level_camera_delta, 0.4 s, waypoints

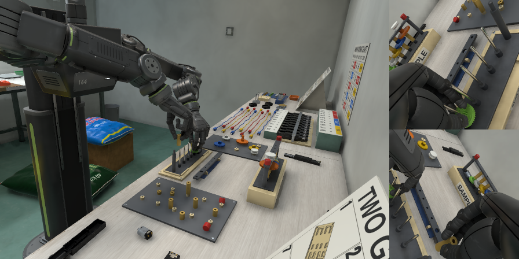R -30 252 671, -1 100 0, 99 1 12, 4, tips 12 30 104, 20 45 105, 5 48 105, -8 35 50, -18 34 45. L 18 333 794, 0 100 0, -57 0 82, 5, tips 12 -30 105, 20 -47 106, 5 -48 106, -8 -35 51, -18 -34 46. Base. Camera 377, 2 33 95, 100 -6 0

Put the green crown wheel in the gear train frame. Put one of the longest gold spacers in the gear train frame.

R500500500500500500496t501506499i500498500m500496499r500500500l500500500 L500502500500500500502t500501500i500499500m500499500r500500500l500500500 B500500500
